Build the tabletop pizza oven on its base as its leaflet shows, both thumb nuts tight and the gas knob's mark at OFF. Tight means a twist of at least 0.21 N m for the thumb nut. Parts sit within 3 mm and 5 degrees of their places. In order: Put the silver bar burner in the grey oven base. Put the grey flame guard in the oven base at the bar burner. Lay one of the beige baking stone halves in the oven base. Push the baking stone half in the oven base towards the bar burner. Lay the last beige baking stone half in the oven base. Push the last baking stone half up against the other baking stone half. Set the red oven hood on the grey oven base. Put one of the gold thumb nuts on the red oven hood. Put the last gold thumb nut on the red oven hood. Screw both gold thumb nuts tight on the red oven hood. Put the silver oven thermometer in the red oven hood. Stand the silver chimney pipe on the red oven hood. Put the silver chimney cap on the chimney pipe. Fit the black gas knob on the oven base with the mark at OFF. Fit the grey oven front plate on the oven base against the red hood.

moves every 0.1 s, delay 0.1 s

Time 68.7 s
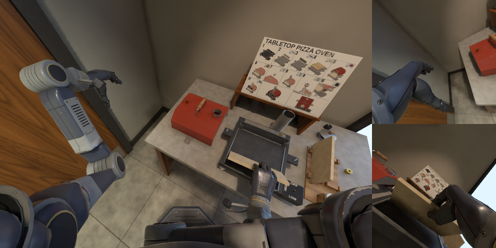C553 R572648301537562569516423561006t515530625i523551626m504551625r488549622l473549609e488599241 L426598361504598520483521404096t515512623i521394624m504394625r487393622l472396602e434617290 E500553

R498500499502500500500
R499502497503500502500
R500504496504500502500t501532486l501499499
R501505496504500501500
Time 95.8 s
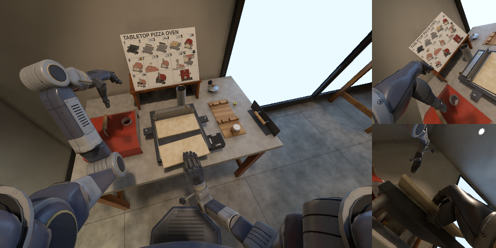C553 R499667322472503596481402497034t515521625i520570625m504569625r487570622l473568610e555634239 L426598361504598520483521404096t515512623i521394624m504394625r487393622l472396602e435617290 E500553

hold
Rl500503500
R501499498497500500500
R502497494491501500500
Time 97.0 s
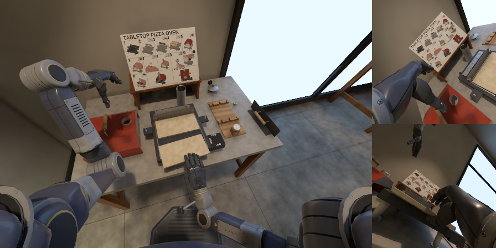C553 R501663315477547585486412545034t515522625i521571625m504571625r487572622l473574609e580627230 L426598361504598520483521404096t515512623i521394624m504394625r487393622l472396602e435617290 E500553

R499496504483500496500
R499497504483500495500
R499497505484500496500
R499497506485500496500
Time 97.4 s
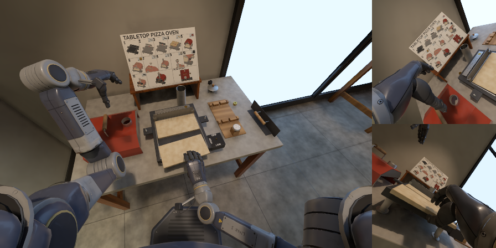C553 R501663317481571568481430569034t515522625i521571625m504571625r487572622l473574609e580626225 L426598361504598520483521404096t515512623i521394624m504394625r487393622l472396602e434617290 E500553

R497497509487500496500
R495498514489500497500
R495499518492500498500
R495499519495500498500t501503499
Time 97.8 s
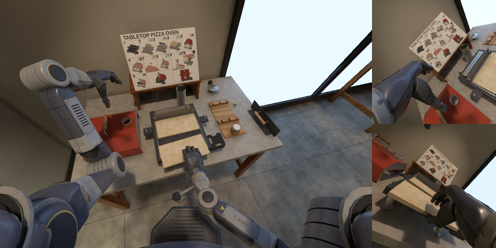C553 R499662322484582554478443580036t514520625i521571625m504571625r487572622l473574609e574628225 L426598361504598520483521404096t515512623i521394624m504394625r487393622l472396602e435617290 E500553

R496499519496500499500
R496499519496500499500t501504499
R496499519497500499500t500504499
R496498520497500499500t500506499
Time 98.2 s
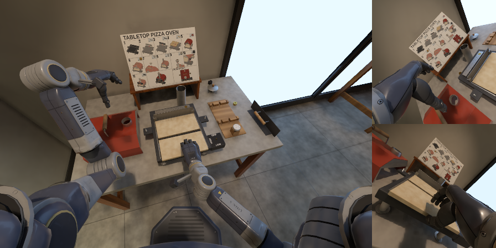C553 R497662330486586549477449583037t515519624i521571625m504571625r487572622l473574609e567631230 L426598361504598520483521404096t515512623i521394624m504394625r487393622l472396602e435617290 E500553

R496498515t500507499
Rt500513499
Rt501518499
R501502504501500500500t501521499
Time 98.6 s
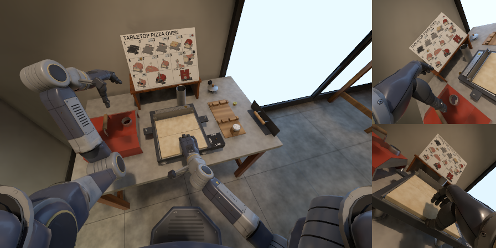C553 R496661334486587547477451584046t514510625i521571625m504571625r487572622l473574609e564632233 L426597362504598521483521404096t515512623i521394624m504394625r487393622l472396602e434617291 E500553

Rt501523498
Rt502525497
Rt502527496
R501502504t502529496
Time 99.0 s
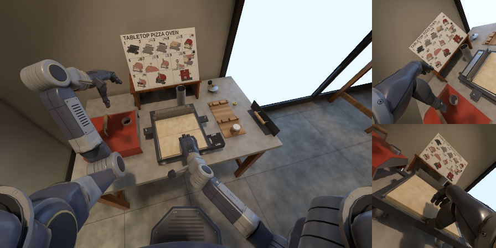C553 R496661334486588546476452585044t514512625i521571625m504571625r487572622l473574609e564632233 L426597362504598520483521404096t515512623i521394624m504394625r487393622l472396602e434617291 E500553

R502502502t502530495
R502502500t502531494
R502501500503501500500t502530493
R502500499t502529493
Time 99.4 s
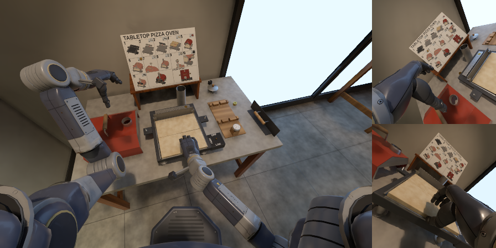C553 R496662332487588546477452585037t516519625i521571625m504571625r487572622l473574609e565632232 L426597362504598520483521404096t515512623i521394624m504394625r487393622l472396602e434617291 E500553

R502499499503500501500t501528492
R502498498503500501500
R501497498
R501497499
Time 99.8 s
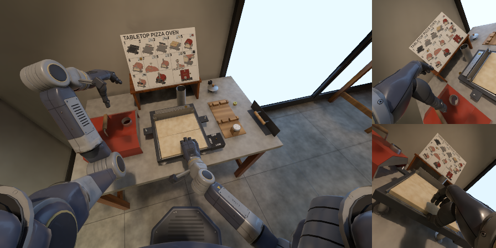C553 R497662330487587548478450584021t516535621i521571625m504571625r487572622l473574609e567631230 L426598362504598520483521404096t515512623i521394624m504394625r487393622l472396602e434617290 E500553

R501500499502500500500t500506498
R500500500t499484505
R499499502t499479506
R499499504t499482504
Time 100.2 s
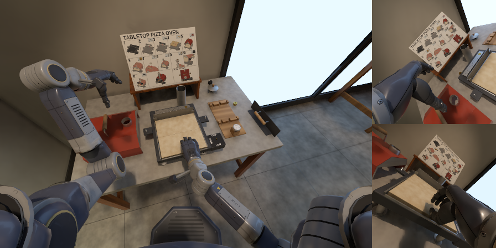C553 R497662331487586549477449583024t515532622i521571625m504571625r487572622l473574609e567631229 L426598361504598520483521404096t515512623i521394624m504394625r487393622l472396602e435617290 E500553

R499500504
R499502504t500491502
R499503505t500492502
R500504506t501492502
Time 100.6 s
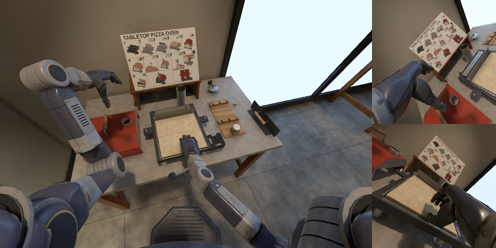C553 R496661334486586549477449583031t514525624i521571625m504571625r487572622l473574609e565632231 L426598361504598520483521404096t515512623i521394624m504394625r487393622l472396602e434617290 E500553

Rt501492502
R501505502
Rt501492501
hold
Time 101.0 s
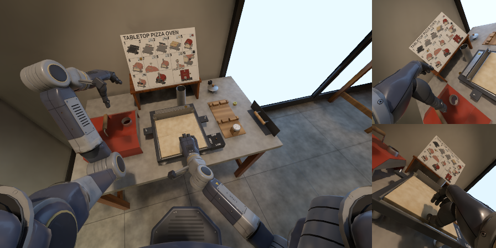C553 R496660334486586549477449583033t514523624i521571625m504571625r487572622l473574609e564632232 L426598362504598520483521404096t515512623i521394624m504394625r487393622l472396602e434617290 E500553

Lt501500500i500499500
Lt520488503i501493497m500496500r500499500
Lt550458495i502483492m500486497r499491497l499498499
Rt502492501 Lt558429477i504469479m500466488r498484494l495492495
Rt502492502 Lt533412458i505470478m500466485r496471483l491486489
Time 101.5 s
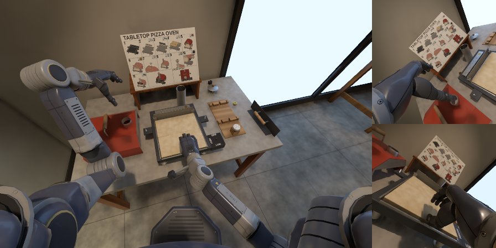C553 R496660334486586549477449583033t514523624i521571625m504571625r487572622l473574609e564632232 L426598362504598520483521404082t564475619i523378617m504377622r487384619l470393601e434617290 E500553

Lt494423456m500472482l491486486
Lt478452471m500486487r498485489l493491490
Lt483481489l496494493
Lt493495498i499509507m501502502r499499499l498496495
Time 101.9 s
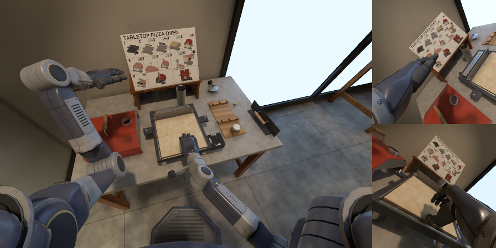C553 R496660334486586549477449583033t515523625i521571625m504571625r487572622l473574609e564632232 L426598362504598520483521404030t560398575i527359600m504349603r483360603l461381590e434617290 E500553

Lt501502502i498532514m501522514r500512507l500502501
Lt502503503i497550508m501547515r502535512l503520511
Lt504505503i498545497m500554504r503551505l506540510
Rt502491500 Lt504504502m500541494r503543496l506542501
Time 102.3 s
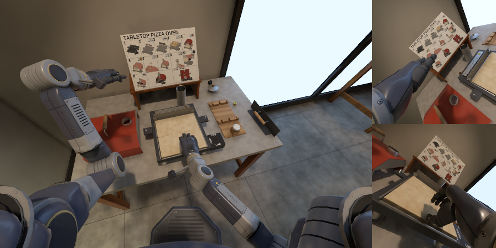C553 R496660334486586549477449583033t515523625i521571625m504571625r487572622l473574609e564632232 L426598362504598520483521404000t561402579i524413609m505402617r486405614l465410599e434617290 E500553

Lt504503501m500521493r502526491l504530493
Li500504497
Lt501501501m500503499l501505497
R502503498 L499501499500499500500r500501499
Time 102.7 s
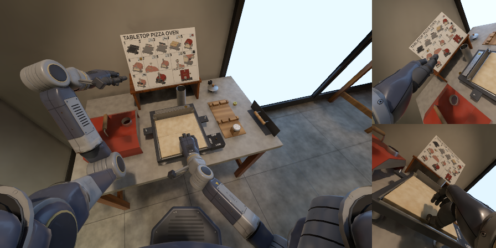C553 R496660334486586549477449583034t515522624i521571625m504571625r487572622l473574609e564632232 L426598361504598520483521404000t564404580i524419605m505416611r487422606l468431592e434617290 E500553

R503493491 L497504500501494500500
R505479486500501499500 L494508500501489500500
R511466488499501499500t500499501 L493511499502485501500
R521465494497501500500t499506500 L492513499502483501500
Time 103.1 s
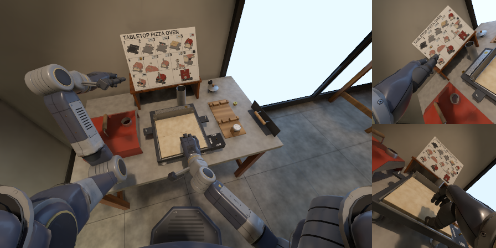C553 R500650330488587548478451584041t517515625i521571625m504571625r487572622l473574609e567631229 L423602362500597523501523403000t564404580i524419605m505416611r487422606l469431591e437620286 E500553

R536479501495501499500t499507499e508496493 L492514500502482500500
R547496506493502498500e510495490 L491515502502482500500
R550506507493502499500 L491515502502482501500
R550510507493502499500t499501500 L490515502502482501500
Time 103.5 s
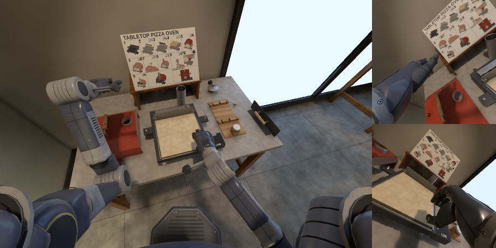C553 R520649332490592539480460589034t516522624i521571625m504571625r487572622l473574609e571629225 L418609363493597524528525407000t564404580i524419605m505416611r487422606l469431591e440624280 E500553

R550512507493502498500 L491514501503482501500
R549512507493502498500 L491513501503482501500
R548511507493502498500 L491514501502482501500
R547509507493502498500e499502505 L491515501502482501500
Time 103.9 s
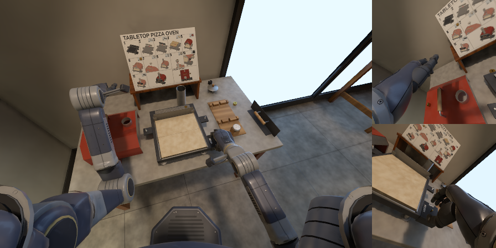C553 R542654335494596529481471594034t515522624i521571625m504571625r487572622l473574609e571628223 L413615364485596525552529419000t564404580i524419605m505416611r487422606l469431591e443627275 E500553

R544507507494502499500e496504509 L491515501502482501500
R539504507495502499500e490506511 L491515501502482500500
R532503506495502499500e487506512 L490514501502482500500
R523502503497501499500e487505511 L489514501502482501500
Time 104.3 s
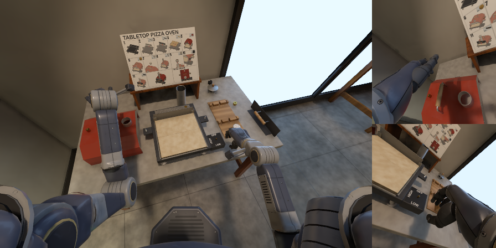C553 R557656338496598522483478596034t515522624i521571625m504571625r487572622l473574609e568630227 L409621364479595523570531435000t564404580i524419605m505416611r487422606l469431591e445628274 E500553

R512501501e492503506 L489514501502482501500
Re497501503 L489514501502482500500
L489513502502482500500
L490514502502482501500
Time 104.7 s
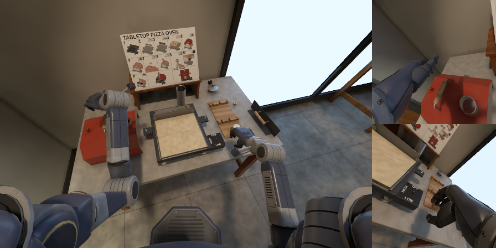C553 R560656338496598521483479596034t515522624i521571625m504571625r487572622l473574609e566631228 L404628366472594518586533461000t564404580i524419605m505416611r487422606l469431591e447627276 E500553

L490514502502482501500
L490514501502482500500
L490514501502482500500
L490514502502482500500
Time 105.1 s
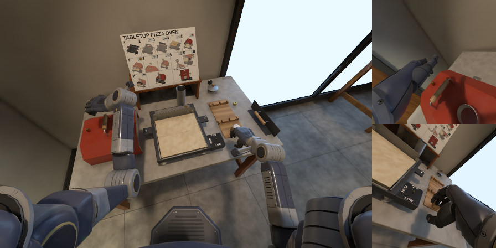C553 R560656338496598521483479596034t515522624i521571625m504571625r487572622l473574609e567631228 L399635366467594512593534487000t564404580i524419605m505416611r487422606l469431591e447624282 E500553

L491513502502484501500
R500499499499500500500 L493511501502486501500
L495510500501488500500
R500500499500500500500 L496508500501491500500
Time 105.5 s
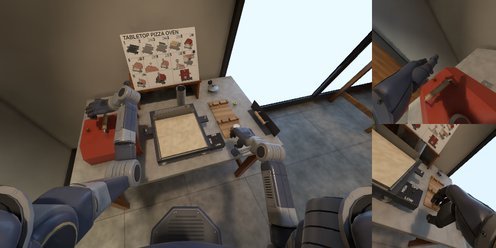C553 R560656338496598520483480596034t515522624i521571625m504571625r487572622l473574609e566631229 L396639367464593508593535506000t564404580i524419605m505416611r487422606l469431591e448619288 E500553

hold
L499500499500499500500
R500499498
hold
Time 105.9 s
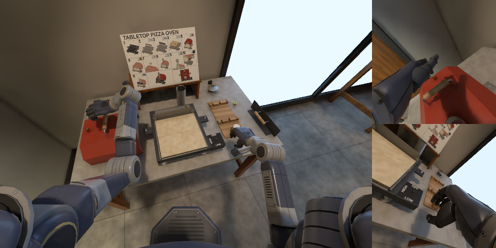C553 R560656338496598520483479596034t515522624i521571625m504571625r487572622l473574609e566631228 L396640367464593507593535510000t564404580i524419605m505416611r487422606l469431591e448618289 E500553

L499502499
L495511498500499499500
L491520497
L490525498500499500500
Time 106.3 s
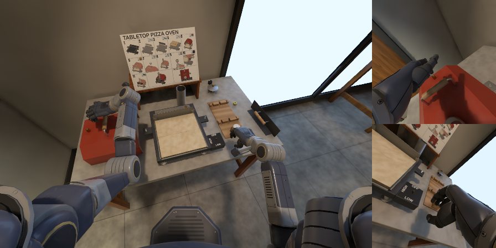C553 R560656338496598520483480596034t515522624i521571625m504571625r487572622l473574609e566631228 L394645367465593506593535511000t564404580i524419605m505416611r487422606l469431591e447619289 E500553

L492526499
L494526500
L498525501
L504521501
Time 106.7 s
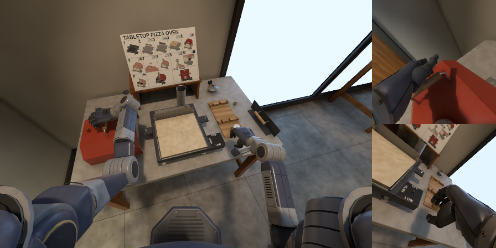C553 R560656338496598520483480596034t515522624i521571625m504571625r487572622l473574609e566631228 L391657367464593506593535511000t564404580i524419605m505416611r487422606l469431591e446619289 E500553

L508515501
L507507501
hold
hold
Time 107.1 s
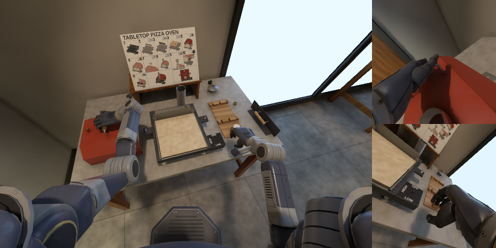C553 R560656338496598520483480596034t515522624i521571625m504571625r487572622l473574609e566631228 L393661368464593506593535511000t565404580i524419605m505416611r487422606l469431591e446618289 E500553

L499500498i499503499m500503499r500503499l500502499
Li499513493m500514492r500513492l501511493
Li499513493m500514492r501513492
Li500512492m500513491r501512491l501510493
Li500510491m500511490r501511490l501508492
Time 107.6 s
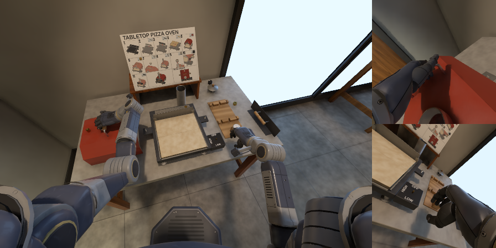C553 R560656338496598520483480596034t515522624i521571625m504571625r487572622l473574609e566631228 L393661368464593506593535511000t565404580i523433597m505431603r488436597l470442584e446619289 E500553

Li500509491m500510490r500509490l501507491
Li500508490m500509489r500508489l500499500
L500498499i500506490m500507489r500506489
L501496498i500504492m500507488r500506489
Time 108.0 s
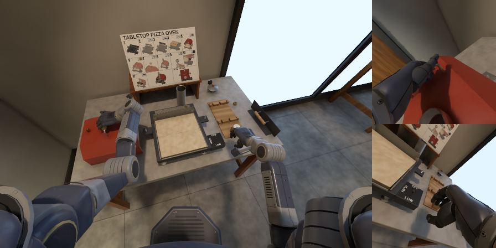C553 R560656338496598520483480596034t515522624i521571625m504571625r487572622l473574609e566631228 L393661368465593506593535511000t566405580i522444584m505444586r488448581l470445581e446619289 E500553

L501496498i500499502m500507488r500506488l500499501
Lm500506488r500501500
Li500500499m501500500r500499500l500501499
L501496499i500501499m500500499r500500499
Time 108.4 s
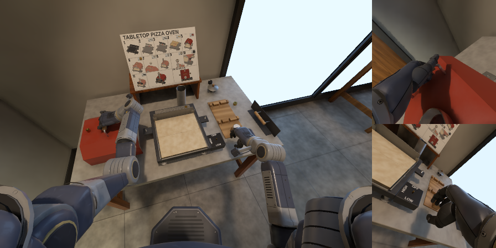C553 R560656338496598520483480596034t515522624i521571625m504571625r487572622l473574609e566631228 L394661367465593506593534511000t566405580i522444585m506449578r488450577l470445582e446619288 E500553

Li500501498m500500499r500500499l500502498
Li500501498m499500498r500500499
Li500502497m500500498r500500498l500502498
Ll500502498
Lm500501497
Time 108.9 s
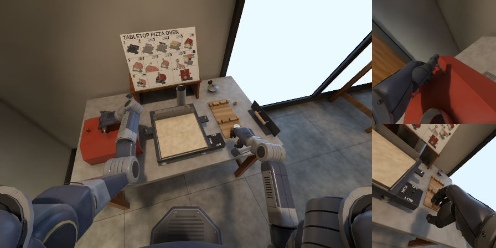C553 R560656338496598520483480596034t515522624i521571625m504571625r487572622l473574609e567631228 L394661367465593506593534511000t566405580i522445584m505449577r488451575l470446580e446619288 E500553

Li500501498r500501498
hold
Li500501498m500500497
Li500501498r500501498
Lm500500497
Li500501497
Lr500500498
Lm500500497l500501499
Li500501497
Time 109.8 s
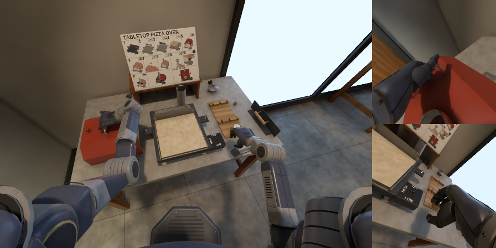C553 R560656338496598520483480596034t515522624i521571625m504571625r487572622l473574609e567631228 L393661367465593506593534511000t566405580i522447582m505451573r488453573l470448579e446619288 E500553

L502489499r500500498
L502479499
L505465501501503502500i500501497m500500497r500500498l501501499
L512456502502509503500
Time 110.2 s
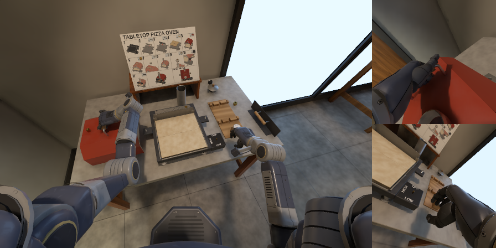C554 R560656338496598520483480596034t515522624i521571625m504571625r487572622l473574609e567631227 L394656367465593507593535510000t566405580i522448581m505452572r488454571l470449579e447620286 E500553

L521452501502513504500i500501497m500500497r500500498l500501499
L528456500502516504500r500500498
L532464502502517504500i500501497m500500497l500501499
L535472503502517504500r500500498
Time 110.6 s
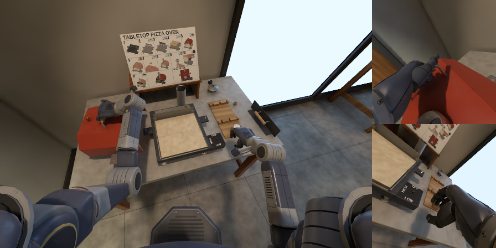C553 R560656338496598520483480596034t515522624i521571625m504571625r487572622l473574609e567631228 L405640369463591519591540490000t566405580i522449580m505453571r488455570l471450578e449625279 E500553

L537475504502517504500i500501497m500500497
L537477503502516504500i500501497r500500498l500501499
L538478503502516504500m500500497
L538478503502517504500i500501497r500500498
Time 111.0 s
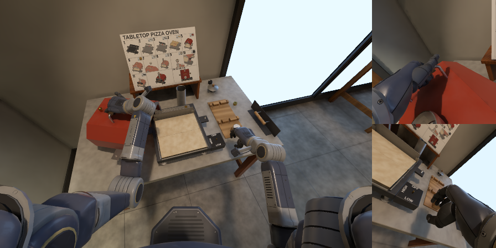C553 R560656338496598520483480596034t515522624i521571625m504571625r487572622l473574609e566631228 L423631372464587533582547466000t566405580i522451578m505454569r488456569l471451578e451627273 E500553

L539478504502517504500l500501499
L539478504502517504500m500500497r500500498
L539479503502517504500i500501497
L539480501502517504500i500501497r500500498l500501499
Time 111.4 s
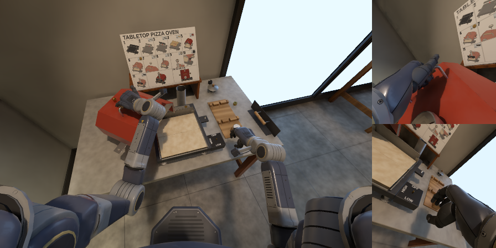C553 R560656338496598520483480596034t515522624i521571625m504571625r487572622l473574609e566631228 L438624374468584544569553451000t566405580i522453577m505455568r489457567l471452577e451629270 E500553

L538481500502517504500m500500497
L536482500502517504500i500501497r500500498
L536484500501517504500l500501499
L537485500501516504500i500501497m500500497r500500498
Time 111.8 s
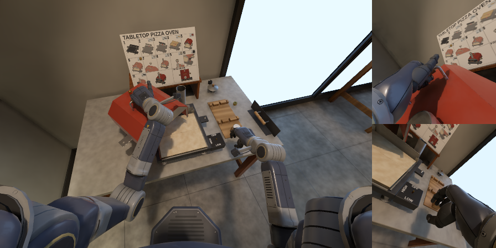C553 R560656338496598520483480596034t515522624i521571625m504571625r487572622l473574609e566631228 L456618376476580555548559435000t566405580i522455576m505457566r489459565l471453576e451630267 E500553

L539485499502516504500
L541487497502517504500r500500498l500501499
L540491499502517504500i500501497m500499497
L539496503502517504500r499500498
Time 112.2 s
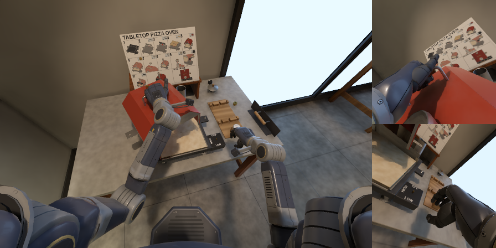C553 R560656338496598520483480596034t515522624i521571625m504571625r487572622l473574609e566631228 L472615377485577562530564429000t566405580i522456574m505458564r489460564l471454575e451630266 E500553

L535502506501516504500m500499497l500501499
L529506507501514503500i500500497m500499497r500500498
L521509506501512503500i500500497m500499497
L514509504501510502500i500500497m500499497r500500498l500501499
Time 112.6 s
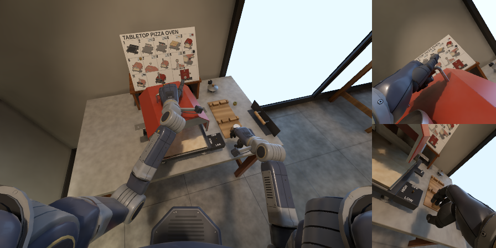C553 R560656338496598520483480596034t515522624i521571625m504571625r487572622l473574609e566631228 L486619381496574567510567426000t566405579i522458573m505459563r488461562l471455575e451630266 E500553

L507505502500506501500i500500497m500499497
L502499499i500500497r500500498
Li500500497m500499497l501501499
Lr500499498
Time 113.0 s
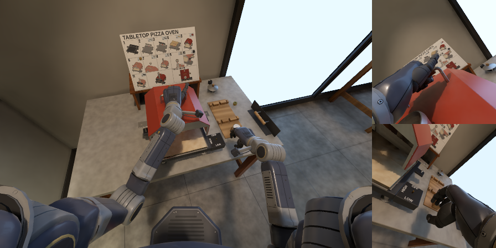C553 R560656338496598520483480596034t515522624i521571625m504571625r487572622l473574609e566631228 L489622382499574568506567426000t566405579i522459571m505460561r488462561l472457574e451630265 E500553

Li500500497m500499497
L500495497498500501500r500499498l500501499
L500497498
L500501500501499501500i500500497m500499497
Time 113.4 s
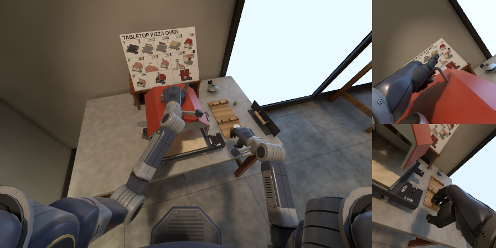C553 R560656338496598520483480596034t515522624i521571625m504571625r487572622l473574609e566631228 L489622382499574567506567426000t566405579i522460570m505460561r488462560l472458573e451630266 E500553

L501506501503498500500r500499498l500501499
L501509500502498500500
L500510499i500500497m500499497
L500511498r500499498l500501499
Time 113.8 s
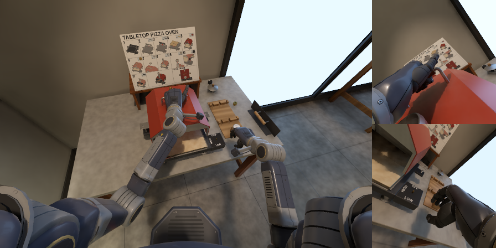C553 R560656338496598520483480596034t515522624i521571625m504571625r487572622l473574609e566631228 L489628383498571570508570429000t566405579i522460570m505461560r488462559l472459572e451631264 E500553

L500509498
L500504497i500500497m500499497
Lr500499498l500500499
hold
